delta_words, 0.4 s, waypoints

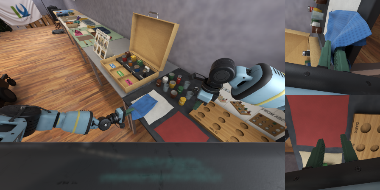R 281 405 287, 0 100 0, 61 0 79, 33. L -73 582 366, 74 29 60, -22 96 -18, 8. Base. Head 0 49. Camera 1438, 0 75 66, 100 0 0

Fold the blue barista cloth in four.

R right 0 L right 14 up 25 away 11 tipnear 7 tipleft 8 close 4 B500500500
